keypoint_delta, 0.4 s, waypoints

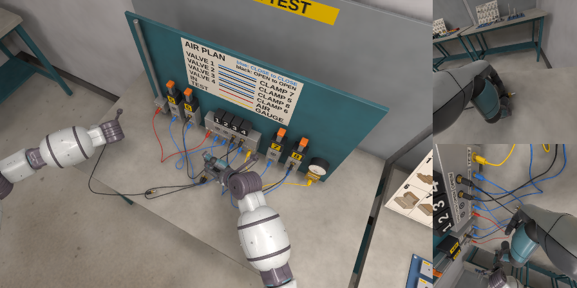R -79 972 459, -75 4 66, 3 100 -2, 8, tips 24 38 133, 26 78 135, 9 54 93. L -556 1143 666, 2 95 30, 99 2 -14, 8, tips 24 -38 133, 26 -79 135, 9 -54 93. Base. Camera 1949, -3 88 47, 100 3 0

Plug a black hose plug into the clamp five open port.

R500500500500504499499495499t500500500i500500500m500500500 L501507499505500500496500502t500500500i500500500m500500500 B500500500
